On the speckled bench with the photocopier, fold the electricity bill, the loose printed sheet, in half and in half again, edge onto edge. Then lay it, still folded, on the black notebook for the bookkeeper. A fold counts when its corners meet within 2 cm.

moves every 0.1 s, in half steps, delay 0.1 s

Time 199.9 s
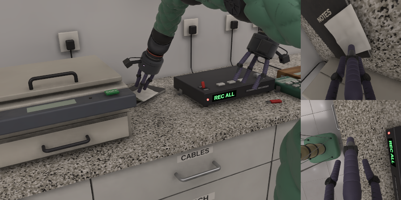C522 R570579471458590489436479574060e642458443 L485599523463588529570547447026e524505429

L503514530503482504508
L501518530502482505500
L501520521503486504500
L500520509
L499518502
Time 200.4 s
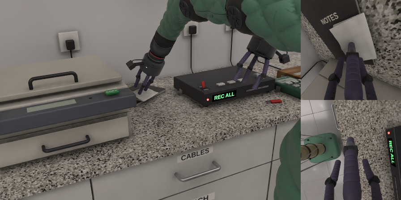C522 R570579471458590489436479574060e642458443 L485603529458587525574549455036e529517434

L499514497
L501510498
L502504496502502501500
L504500497502506501500
L504498496500510500500
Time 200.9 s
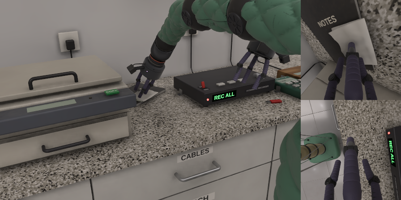C522 R570579471458590489436479574060e642458443 L485606529457587526574550455036e529519434

L506496496500512500500
L509498496500514500500
L508496497500514500500
L508496497500512500500
L506496496500510500500
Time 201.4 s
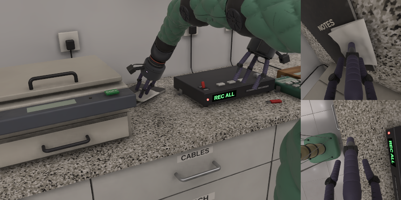C522 R570579471458590489436479574060e642458443 L486606529460587530570550449036e528516433

L504492496
L503488495
L505484491497500496500
L508480484495500493500
L513478471489500486500
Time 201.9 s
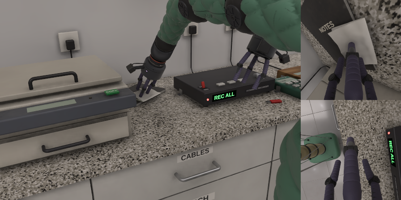C522 R570579471458590489436479574060e642458443 L487605529461587530569549447036e527513432

L518480460485500481500
L517484457485500481500
L516490463487500482500
L510492476
hold
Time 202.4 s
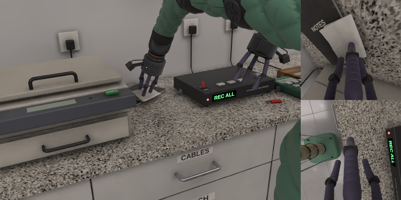C522 R570579471458590489436479574060e642458443 L490602522472593522574536443036e525508430

hold
hold
hold
L498496504503504504500
L495496513507508508500
L492496525512512513500
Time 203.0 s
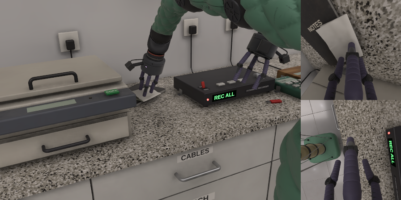C522 R570579471458590489436479574060e642458443 L490602522473594522573535442036e524508430

L491498531514514516500
L492504529512514515500
L494512521510510512500
L497516510
L498516504
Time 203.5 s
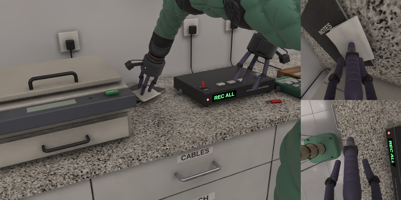C522 R570579471458590489436479574060e642458443 L488603528467589531565546439036e525511431

L500512500
hold
L500504496500498500500
L497500496500496500500
L496498496500492500500
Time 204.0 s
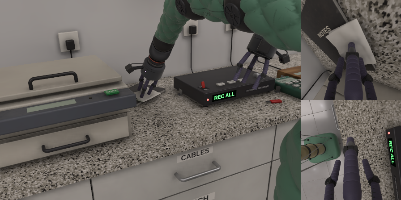C522 R570579471458590489436479574060e642458443 L488606528466588532564547439036e525513431

L495496497502490501500
L494496499502488501500
L494496499500488500500
L495496497500488500500
L495496497
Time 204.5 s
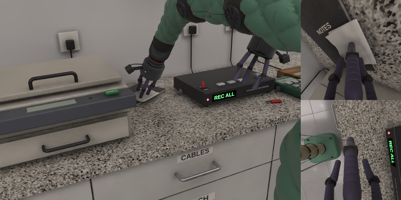C522 R570579471458590489436479574060e642458443 L486606528464588530569547444036e527515432

L497492496500494500500
L500488496
L505482491499500497500
L509480482496500496500
L514478469490502488500
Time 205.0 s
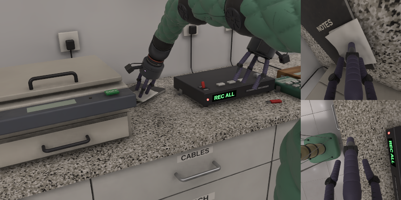C522 R570579471458590489436479574060e642458443 L486605528464589528571546446036e526514432

L519482458487502482500
L517488457487502482500
L514490464488502483500
L510494476
hold
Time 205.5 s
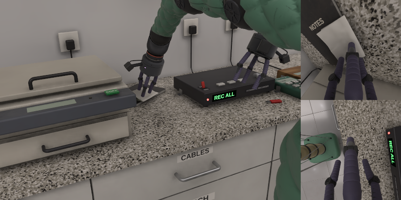C522 R570579471458590489436479574060e642458443 L489602521473594521574534442036e524508430

L504496493
hold
hold
L499500497
L499506497498500499500
L502516496
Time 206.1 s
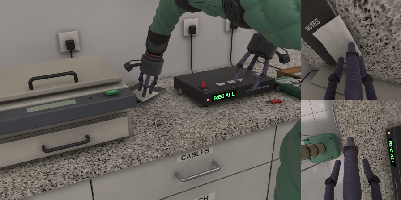C522 R570579471458590489436479574060e642458443 L489602520475595520574533442036e524508430

L502522496
L503524495498500499500
L502518496
L502516496
L502512496
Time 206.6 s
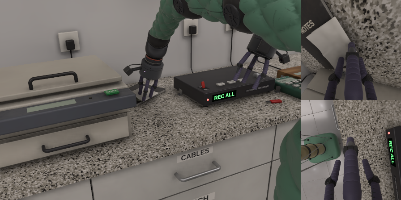C522 R570579471458590489436479574060e642458443 L489607520475595519575531441036e524513431

L502512496
L502510496
L502510496
L501508498
hold
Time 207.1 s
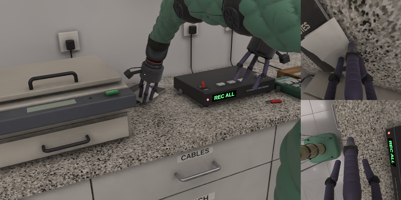C522 R570579471458590489436479574060e642458443 L489610520475595519575531441036e524515431

hold
hold
hold
hold
L501500498502500501494
L499500497504500502500
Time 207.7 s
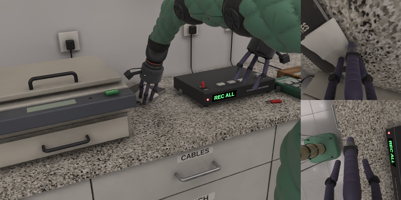C522 R570579471458590489436479574060e642458443 L489610520475595519575531441036e524515431

L499500497503500504494
hold
hold
L502500496
L502498496
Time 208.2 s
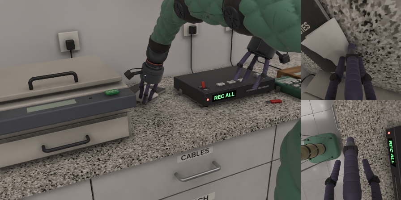C522 R570579471458590489436479574060e642458443 L489610521474594521574533442030e524514431

L502496496500500500504
L503490495
L503484495501500498500
L503476495
L502470496
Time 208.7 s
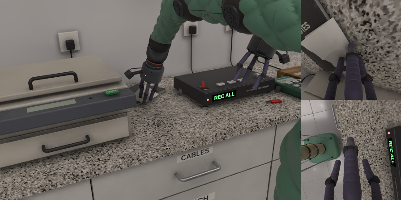C522 R570579471458590489436479574060e642458443 L489609520474594521574533442034e524512431

L504468497
L504466497501500503500
L502470496
L502476496
L500484496
